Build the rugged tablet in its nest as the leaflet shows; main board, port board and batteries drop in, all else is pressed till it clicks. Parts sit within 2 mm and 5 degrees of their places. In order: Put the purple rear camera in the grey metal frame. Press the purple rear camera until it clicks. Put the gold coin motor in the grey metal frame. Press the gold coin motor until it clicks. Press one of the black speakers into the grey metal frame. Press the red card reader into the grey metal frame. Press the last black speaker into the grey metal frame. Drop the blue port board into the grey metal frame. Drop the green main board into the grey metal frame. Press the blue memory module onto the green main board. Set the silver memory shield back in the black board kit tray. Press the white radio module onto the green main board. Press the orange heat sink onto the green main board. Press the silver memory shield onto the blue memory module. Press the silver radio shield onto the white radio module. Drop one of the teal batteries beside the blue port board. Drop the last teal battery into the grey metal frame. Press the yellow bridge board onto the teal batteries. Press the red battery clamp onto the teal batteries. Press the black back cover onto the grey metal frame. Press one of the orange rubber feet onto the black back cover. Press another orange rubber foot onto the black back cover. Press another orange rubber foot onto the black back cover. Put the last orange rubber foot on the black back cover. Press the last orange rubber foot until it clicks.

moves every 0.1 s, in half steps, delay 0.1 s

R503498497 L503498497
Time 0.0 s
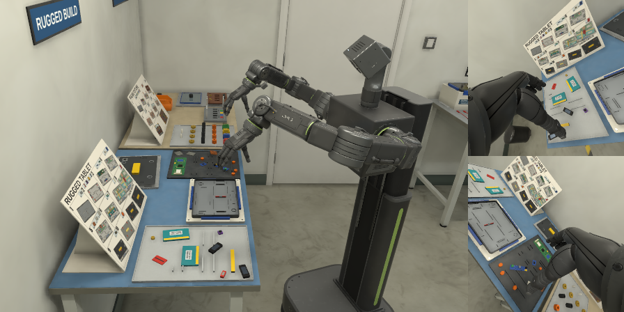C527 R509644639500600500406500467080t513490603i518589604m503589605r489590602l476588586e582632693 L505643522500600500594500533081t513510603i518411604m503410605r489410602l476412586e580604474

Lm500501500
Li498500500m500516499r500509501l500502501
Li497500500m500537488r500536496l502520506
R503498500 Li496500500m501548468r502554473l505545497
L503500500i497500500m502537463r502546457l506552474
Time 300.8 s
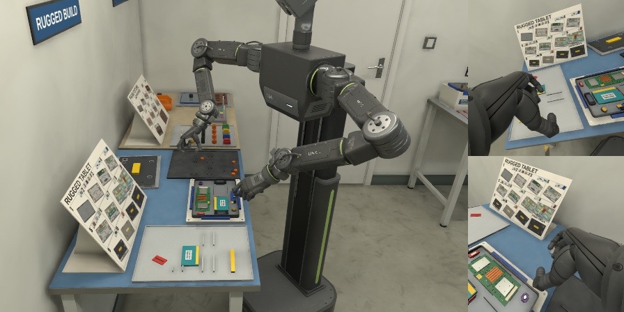C527 R461677602510589456403498475026t514513591i513566592m506537563r492534555l482533550e472590684 L518667511488591539595499531030t513490591i513431591m506464562r492466556l482468550e607590471

L553430382493482498500e620482546
L553430382493482498500
L553430382493482498500
L551430384492482496500
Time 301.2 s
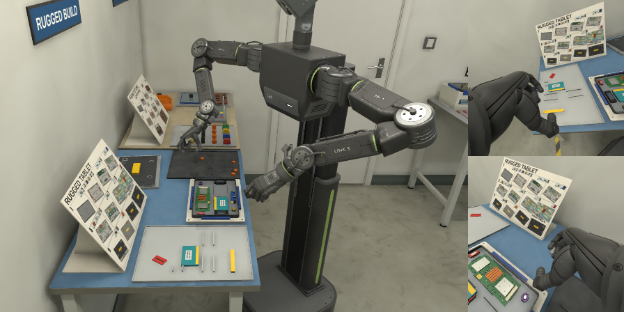C527 R461677601510589456403498475026t514513591i513566592m506537563r492534555l482533550e472590684 L526656492485593534591500541030t513490591i513431591m506464562r492466556l482468550e625588478

L551432389492484496500
L547436398493486498500
L541444413495488497500
L536454428496490498500
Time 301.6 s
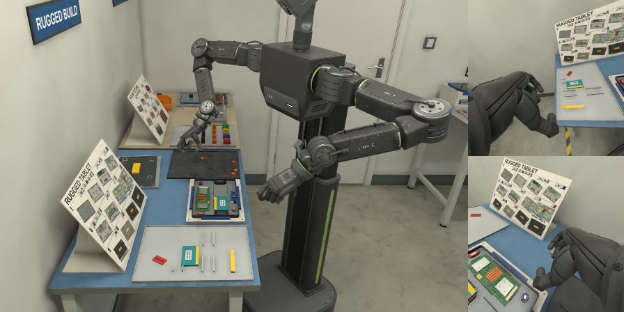C527 R461677601510589456403498475026t514513591i513566592m506537563r492534555l482533550e471590684 L533646475484594529588500548030t513490591i513431591m506464562r492466556l482468550e634587484

L529466447496492498500
L520476462e516508513
L513486478497496500500
hold
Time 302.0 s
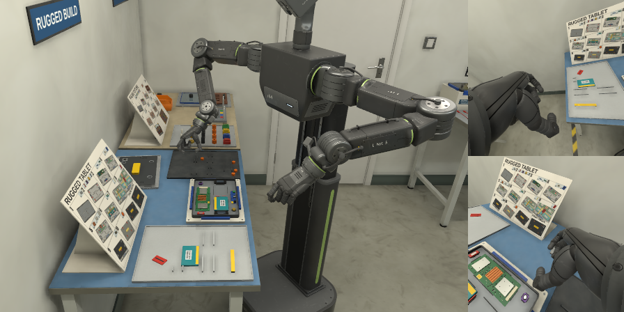C527 R461677601510589456403498475026t514513591i513566592m506537563r492534555l482533550e472590684 L537641466484595527586500552030t513490591i513431591m506464562r492466556l482468550e636588486

hold
hold
hold
B500501499
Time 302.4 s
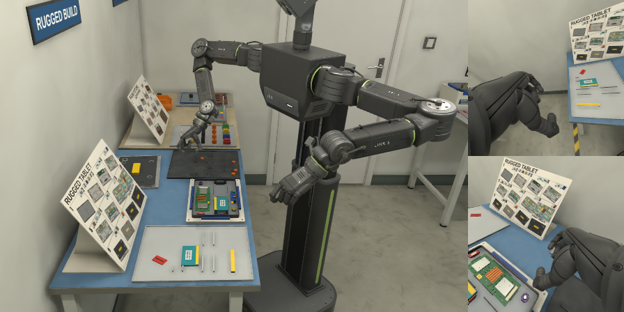C527 R461677601510589456403498475026t514513591i513566592m506537563r492534555l482533550e472590684 L538641465483595526585500553030t513490591i513431591m506464562r492466556l482468550e636588487

B504508491
B510521476
B517535459
B522545448
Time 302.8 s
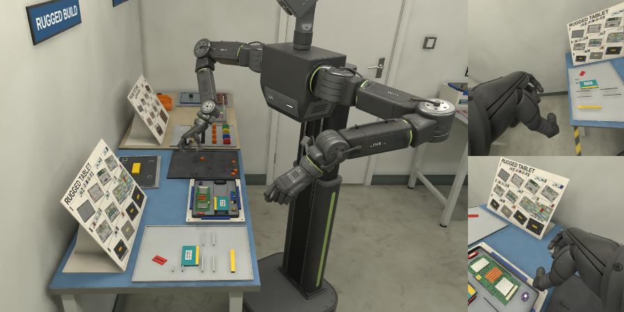C527 R462677602507589455402498481026t514513591i513566592m506537563r492534555l482533550e478590681 L530640461485595526588501547030t513490591i513431591m506464562r492466556l482468550e630588474

B525550442
B525550442
B522544449
B516533462
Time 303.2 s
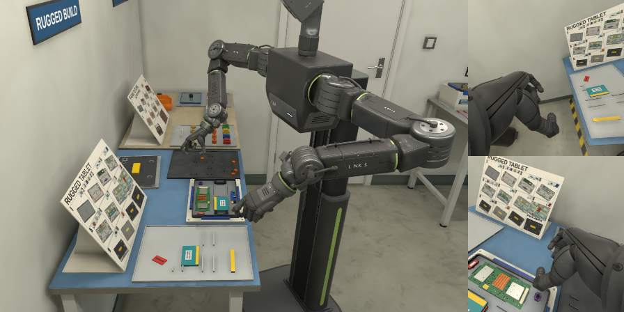C527 R466677594500589455400498496026t514513591i513566592m506537563r492534555l482533550e494590673 L511641444490595530595500533030t513490591i513431591m506464562r492466556l482468550e611588445

B508518479
hold
hold
hold
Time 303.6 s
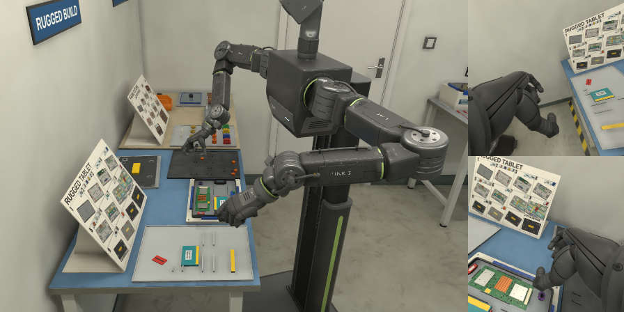C527 R466677595498589455400498500026t514513591i513566592m506537563r492534555l482533550e498590672 L506640444491595529596500529030t513490591i513431591m506464562r492466556l482468550e607588439

hold
hold
hold
hold
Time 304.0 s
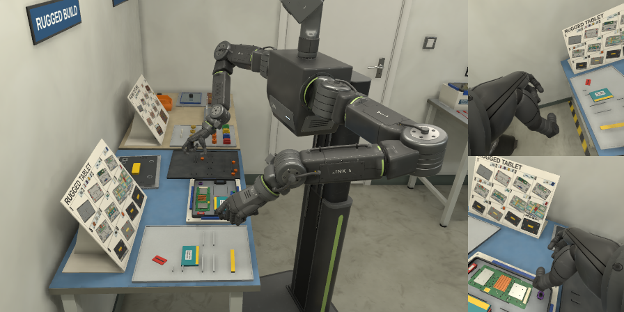C527 R466677594499589455400499500026t514513591i513566592m506537563r492534555l482533550e497590671 L505641443491595530596500529030t513490591i513431591m506464562r492466556l482468550e606588439

hold
hold
hold
hold
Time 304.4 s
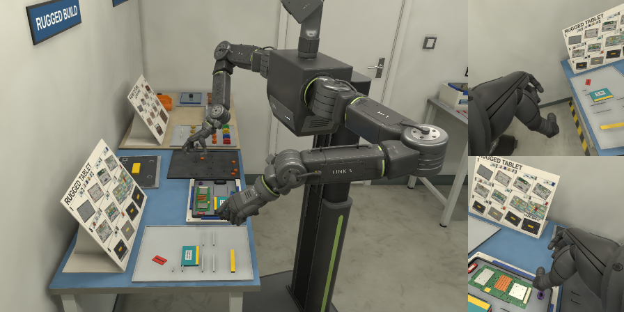C527 R466677595499589455400498500026t514513591i513566592m506537563r492534555l482533550e498590671 L506640444491595530596500529030t513490591i513431591m506464562r492466556l482468550e606588439

hold
R502498499
R501496489494496502500
R500492469486490502500
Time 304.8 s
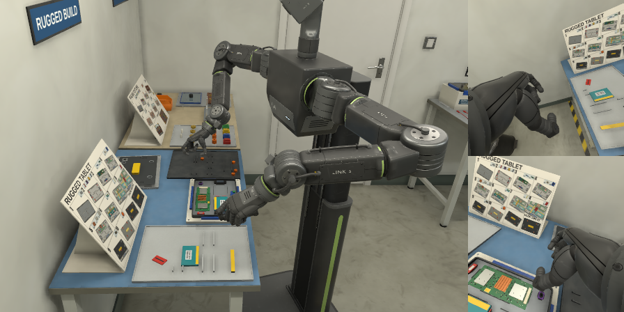C527 R466677594499589454400498500026t514513591i513566592m506537563r492534555l482533550e497590671 L506641443491595530596500529030t513490591i513431591m506464562r492466556l482468550e606588439

R502486443474482501500e476502484
R507482415466472497500e464506473
R519478392458462491500e452506462
R540478374455450483500e445514450
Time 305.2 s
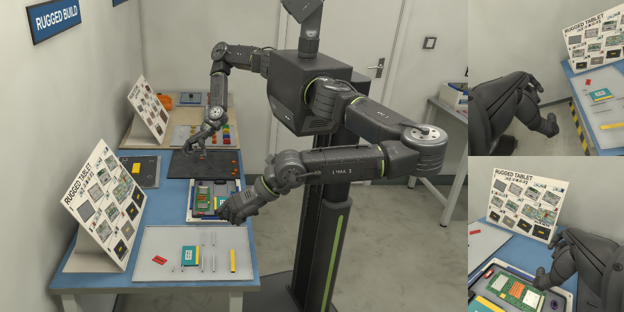C527 R467674583505581442401498488026t514513591i513566592m506537563r492534555l482533550e493591668 L506641443491595530596500529030t513490591i513431591m506464562r492466556l482468550e606588439

R567484365456438472500e438520439
R595494368463428463500e435526429
R615512379478420453500e433534418
R629532399499418449500e434540406
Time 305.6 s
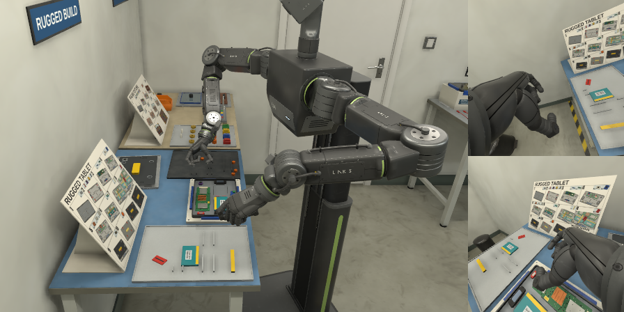C527 R480672562540564434411508454026t514513591i513566592m506537563r492534555l482533550e483594657 L506641443491595530596500529030t513490591i513431591m506464562r492466556l482468550e606588439

R627556421523422452500e439548400
R613578441546432461500e446556389
R582596452563446478500e453562380
R545604451572466499500e462564375
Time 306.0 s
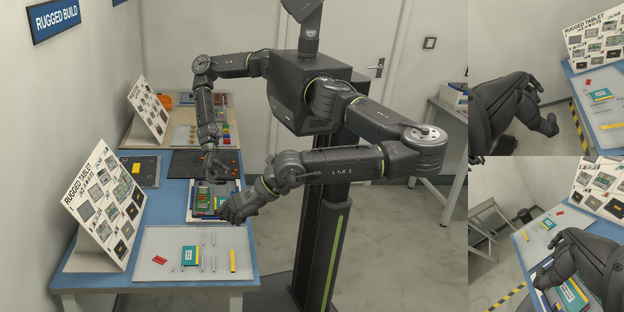C527 R499682552574558466440536429026t514513591i513566592m506537563r492534555l482533550e474602641 L506641443491595530596500529030t513490591i513431591m506464562r492466556l482468550e607588439

R505602441571490522500e473564371
R468590422560514541500e485564374
R439570400545536556500e496564378
R422542380524552563500e509564383
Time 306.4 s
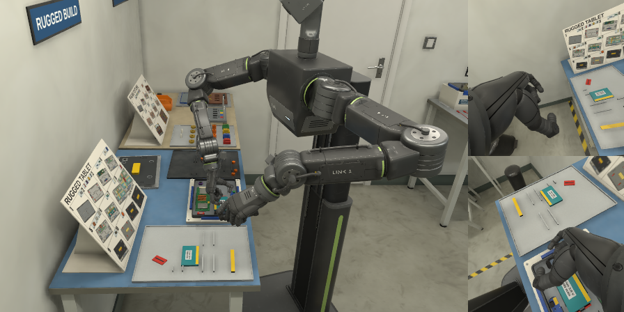C527 R497697542566575491435550443026t514513591i513566592m506537563r492534555l482533550e470612622 L506641443491595530596500529030t513490591i513431591m506464562r492466556l482468550e607588439

R416510367503564566500e515560391
R420480361483570564500e521554401
R428458368470568557500e525548411
R439444381460564549500e526542423
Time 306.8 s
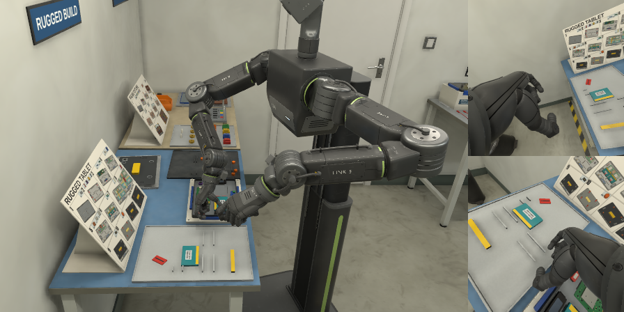C527 R484698521533591474408524469026t514513591i513566592m506537563r492534555l482533550e473620606 L506641443491595530596500529030t513490591i513431591m506464562r492466556l482468550e607588439

R453440401458554540500e525534437
R467444423463544531500e521526451
R477456448471530522500e516518463
R488472471482518513500
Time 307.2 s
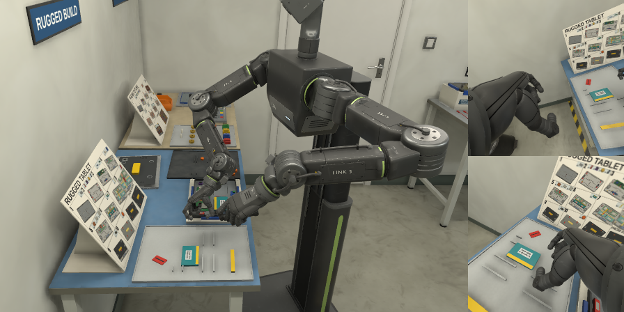C527 R476690506507587451400503492026t514513591i513566592m506537563r492534555l482533550e476624597 L506641443491595530596500529030t513490591i513431591m506464562r492466556l482468550e607588439

hold
hold
hold
hold
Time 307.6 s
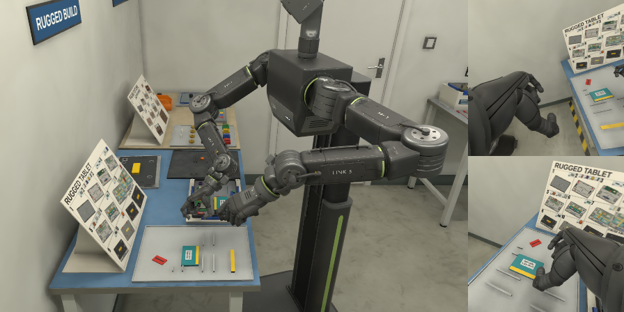C527 R476688504502585448400500495026t514513591i513566592m506537563r492534555l482533550e477625596 L506641443491595530596500529030t513490591i513431591m506464562r492466556l482468550e607588439

hold
hold
R501500504
hold
hold
R501498504
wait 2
R501500504
R501506504t499495501i499506502
R501516502t499490508i500509508
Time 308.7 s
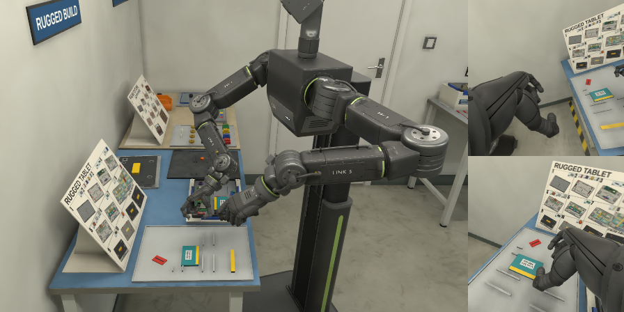C527 R475688505503585448400500495026t514513591i513566592m506537563r492534555l482533550e477625596 L506641443491595530596500529030t513490591i513431591m506464562r492466556l482468550e607588439

R501532502t499490508i500508507e517526501
R501548502497500500500i500506505e528542505
R500562503t500497502
R500568503
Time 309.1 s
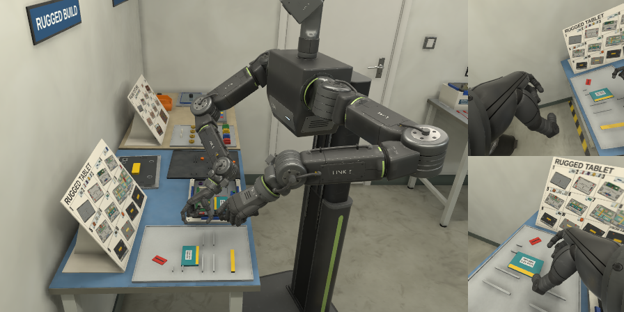C527 R475693505503585447400500495041t513502599i513576600m506537563r492534555l482533550e480630597 L506641443491595530596500529030t513490591i513431591m506464562r492466556l482468550e607588439

R500562503
R501550502
R500534503
R501522504
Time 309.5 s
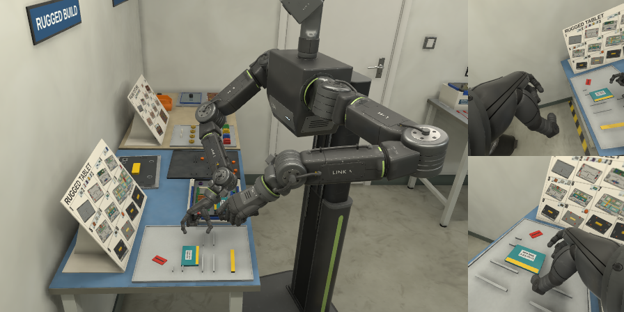C527 R475703505503585447400500495042t513502599i512577600m506537563r492534555l482533550e484635596 L506641443491595530596500529030t513490591i513431591m506464562r492466556l482468550e607588439

hold
R503504503
hold
hold
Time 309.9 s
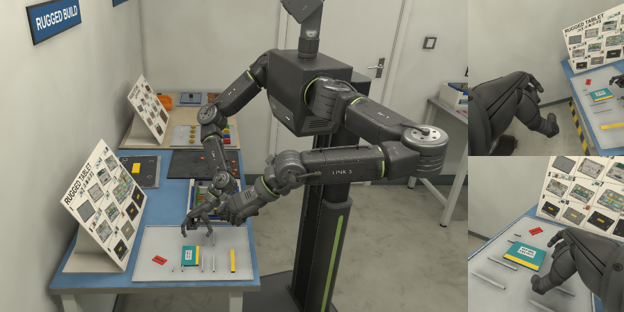C527 R475705505503585447400500495042t513502599i512577600m506537563r492534555l482533550e484635596 L506641443491595530596500529030t513490591i513431591m506464562r492466556l482468550e607588439

R496502493
R493506482
R489510468
R485514458e516500450
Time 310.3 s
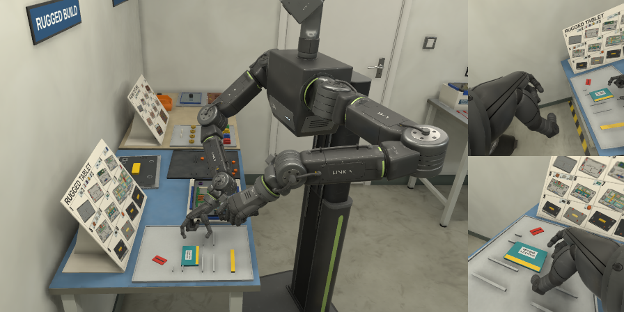C527 R474706502503585447400500495042t513502599i512577600m506537563r492534555l482533550e485636594 L506641443491595530596500529030t513490591i513431591m506464562r492466556l482468550e607588439

R484518453e519500445
R484522456
R489524468
R493526482
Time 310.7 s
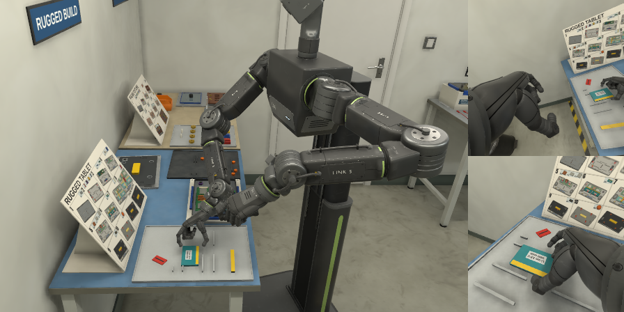C527 R472709495503585447400500495042t513502599i512577600m506537563r492534555l482533550e488636586 L506641443491595530596500529030t513490591i513431591m506464562r492466556l482468550e607588439

R498522494
R500518500
hold
hold
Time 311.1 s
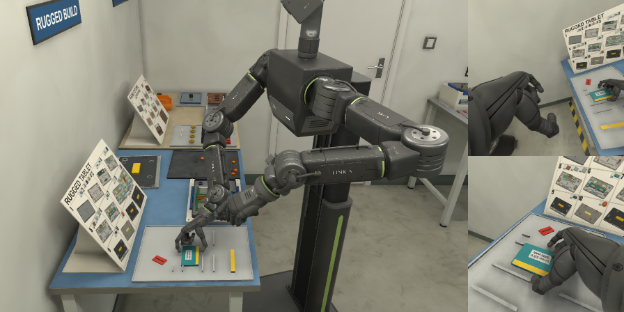C527 R471712494503584447400500495042t513502599i512577600m506537563r492534555l482533550e491638584 L506641443491595530596500529030t513490591i513431591m506464562r492466556l482468550e607588439

hold
hold
R500502503
R498506501t500502498i500497497
R500508500t500505494i500495494e513512497
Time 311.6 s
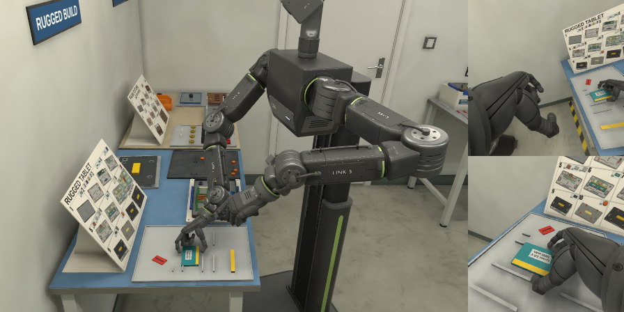C527 R471713494503585447400500495042t513502599i512576599m506537563r492534555l482533550e491638583 L506641443491595530596500529030t513490591i513431591m506464562r492466556l482468550e607588439

R502508499i500495494e517514499
R503510497t500504495i500496494e520518499
R503510497t500504496i501496497e520516496
Rt500506497i500495498
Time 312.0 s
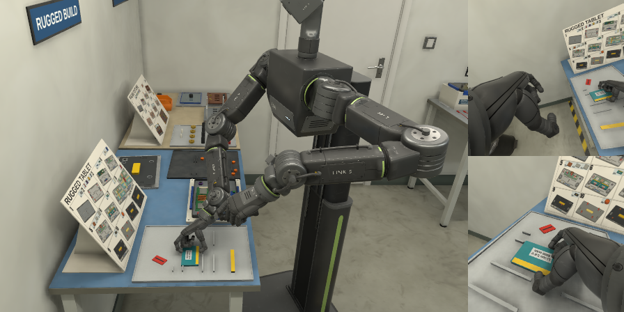C527 R471715493503585447400500495033t513508592i513570592m506537563r492534555l482533550e494640583 L506641443491595530596500529030t513490591i513431591m506464562r492466556l482468550e607588439

R502504499i500495499
Rt499503500i500496500
Rt500509499i502489498m500500498r500500498l501500498
Rt500515498i502483496m500500497
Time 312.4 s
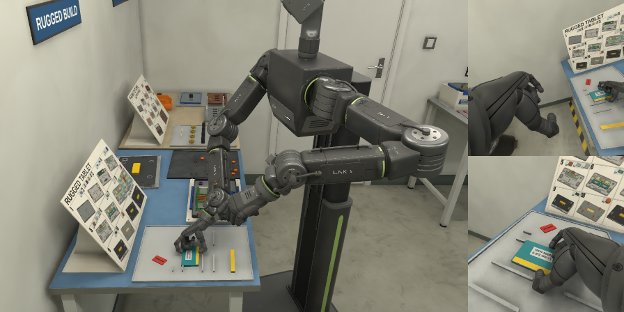C527 R471715493503585447400500495032t514509592i513570592m506537562r492534554l482533549e495641583 L506641443491595530596500529030t513490591i513431591m506464562r492466556l482468550e606588439

Rt501517497i503482495r500500498
Rt500517497m500500497r500500498l500500498
Rm500500497r500500498
Rr500500498l500500498
R501500502m500500497r500500498l501501498
R501496502e505506503
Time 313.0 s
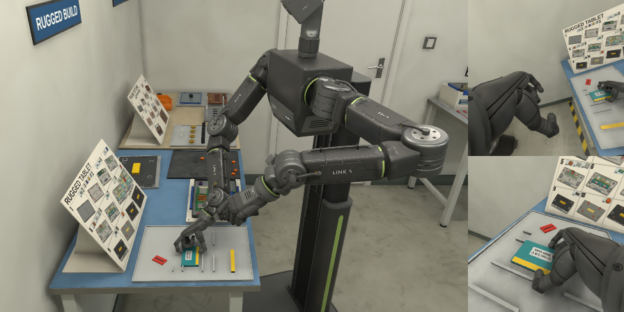C527 R471715493503585447400500495032t514509592i513570592m506537557r492534551l482533546e495641583 L506641443491595530596500529030t513490591i513431591m506464562r492466556l482468550e606588439

R501490502m500500498r500500498l500501498e506508508
R501482502498498501500m500500498r500500498e502506512
R503470503e491500518
R502458506498494501500
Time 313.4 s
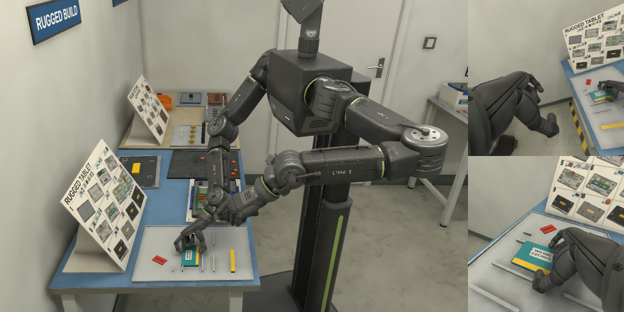C527 R471713493503584447400500495032t513509593i513570592m506537554r492534549l482534544e495642585 L506641443491595530596500529030t513490591i513431591m506464562r492466556l482468550e606588439

R504450517500484500500t500518495m500501498r500501499l500501499
R507448530500472500500
R508454550500458500500
R510466562500448500500
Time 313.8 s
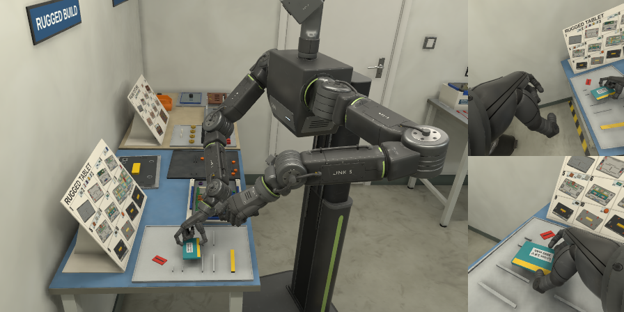C527 R472706496509585447401500483032t513510593i514570592m506538552r492535548l482535543e488639593 L506641443491595530596500529030t513490591i513431591m506464562r492466556l482468550e607588439

R513478568500440500500r499501499e443452582
R514488569500438500500e447448571
R514496569500436500500e451442563
R514500569499436498500e454440551
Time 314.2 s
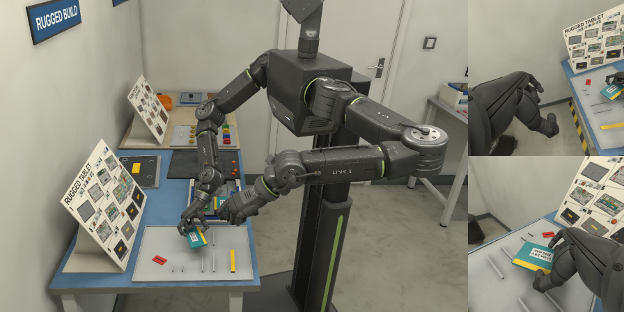C527 R474703506524585453411499454032t513510593i514570592m506538552r491536547l482535543e480632605 L506641443491595530596500529030t513490591i513431591m506464562r492466556l482468550e607588439

R514500569499436498500
R514498569499436498500
R514498572502436499500
R512498571502436499500
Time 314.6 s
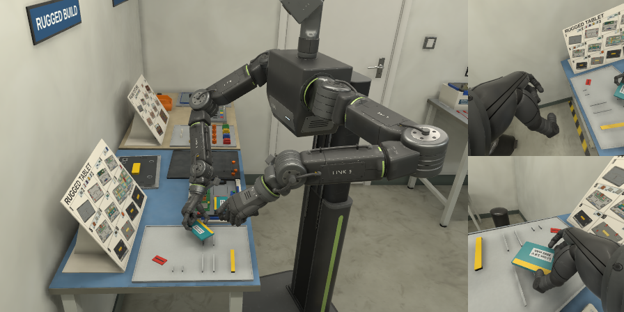C527 R477704516538585463431499427032t513510593i514570592m506538552r491536547l482535543e475623611 L506641443491595530596500529030t513490591i513431591m506464562r492466556l482468550e607588439

R513498568502436499500
R513498568500436500500
R513498568500434500500
R512498571500434500500e485464492
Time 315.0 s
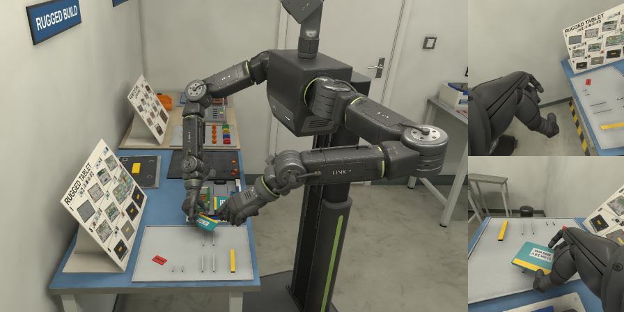C527 R479704527548585477459499409032t513510593i514570592m506538552r491536547l482535543e470615611 L506641443491595530596500529030t513490591i513431591m506464562r492466556l482468550e607588439

R514498569502434499500e488472489
R514500569502436499500e491478486
R516500568503436500500e493484485
R514498564502438499500t502517495e498492491
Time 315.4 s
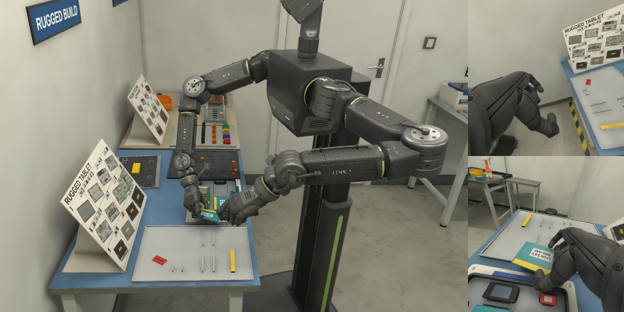C527 R482703537552585494491498400032t513510593i514570592m506538552r491536547l482535543e469611610 L506641443491595530596500529030t513490591i513431591m506464562r492466556l482468550e607588439

R512500548503454500500
R506500529502472499500
hold
R501498507
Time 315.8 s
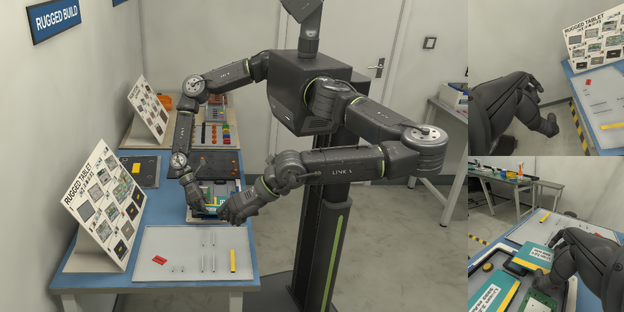C527 R483704543553585505511499401032t515510593i514570592m506538552r491536547l482535543e469611609 L506641443491595530596500529030t513490591i513431591m506464562r492466556l482468550e607588439

hold
hold
R507498520500480500500e503504503
R512498539500462500500e504510505
R516500557500446500500e505512503
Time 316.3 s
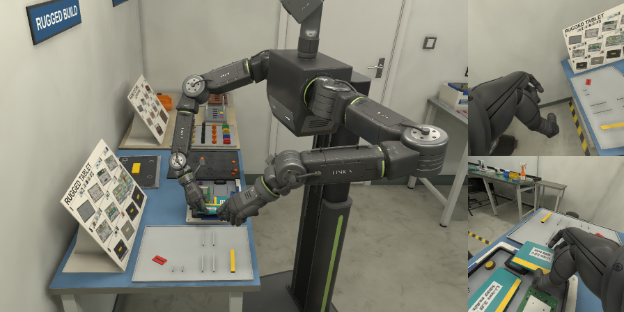C527 R483703544553585507515499401032t515510593i514570592m506538552r491536547l482535543e469612609 L506641443491595530596500529030t513490591i513431591m506464562r492466556l482468550e607588439

R520502564501440502500e505512503
R520502567501438502500t499517495e504512499
R518502568501436502500e504512499
R520500567500436500500e503510497
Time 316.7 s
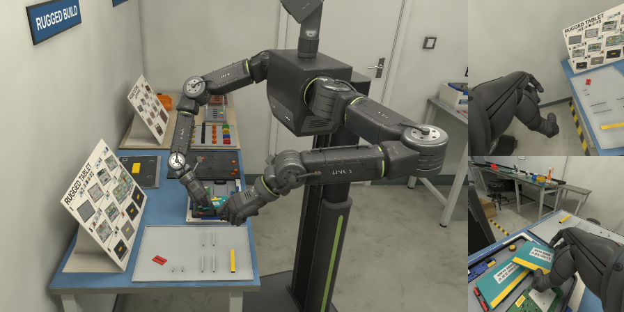C527 R486704554547585523544499410032t515510593i514570592m506538552r491536547l482535543e470613610 L506641443491595530596500529030t513490591i513431591m506464562r492466556l482468550e607588439

R520500567500436500500e502506493
R521498566502436499500
R521496566502436499500
R521496566502436499500
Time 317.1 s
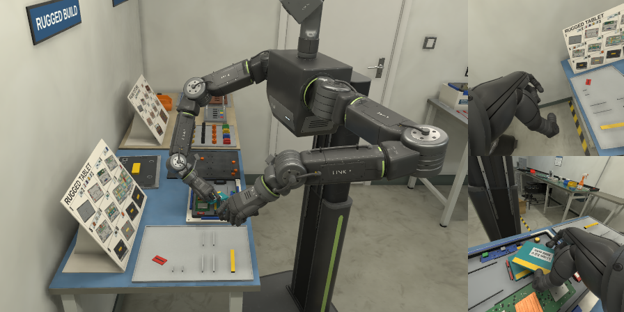C527 R488704564537585537571499430032t514510593i514570592m506538552r491536547l482535543e470613609 L506641443491595530596500529030t513490591i513431591m506464562r492466556l482468550e607588439

R521498566500436500500
R521498566500436500500
R521498569501436502500
R521500569501434502500
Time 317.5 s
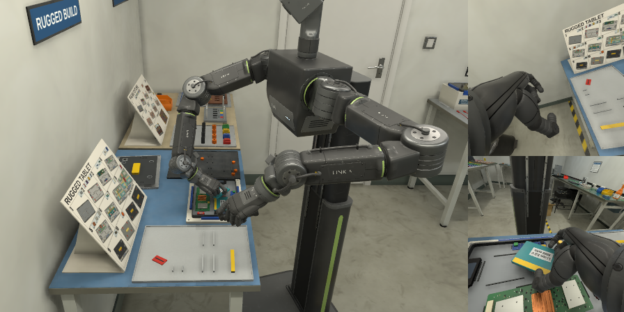C527 R491704574523585547590500457032t514510593i514570592m506538552r491536547l482535543e469611608 L506641443491595530596500529030t513490591i513431591m506464562r492466556l482468550e607588439

R521504569500436500500
R520508564500440500500
R516512557500448500500
R513520544502460499500
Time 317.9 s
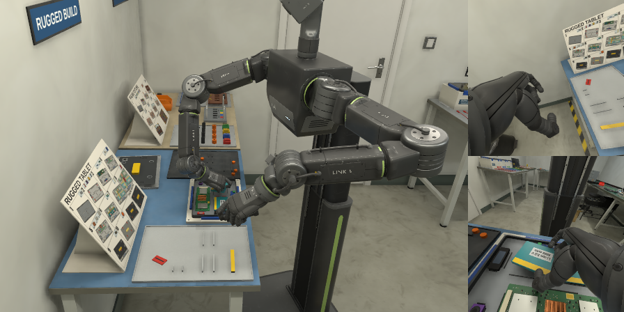C527 R493705585506585552599500488032t514510593i514570592m506538552r491536547l482535543e468610606 L506641443491595530596500529030t513490591i513431591m506464562r492466556l482468550e607588439

R510524531502474499500
R507524518500484500500e509524498
R503518510e508524506
hold
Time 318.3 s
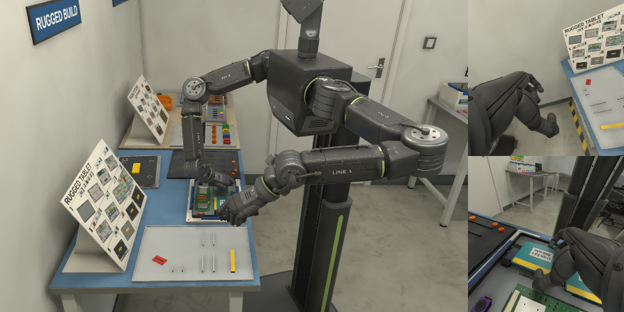C527 R494708589499585552600500503032t514510593i514570592m506538552r491536547l482535543e469613605 L506641443491595530596500529030t513490591i513431591m506464562r492466556l482468550e607588439

R503506503
hold
hold
hold
